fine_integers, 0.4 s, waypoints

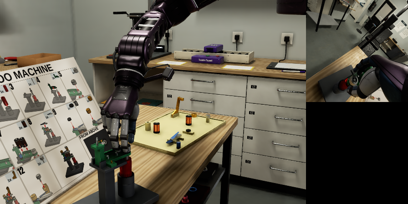R 447 29 134, 0 -1 -100, 36 93 -1, 36, tips 13 15 104, 20 63 105, 5 64 105, -9 34 51, -18 34 46. Base. Camera 435 683 402, -6 -96 -27, -100 7 0
44711,2909,13356,5720,30873,-179,3646,1264,1471,10416,2014,6339,10524,519,6415,10512,-864,3380,5100,-1818,3356,4572,0,0,0

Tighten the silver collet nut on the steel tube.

45050,2892,13174,-5587,30922,-132,3512,1259,1544,10422,2013,6279,10521,519,6269,10515,-863,3381,5442,-1817,3256,4944,-8,1,-1
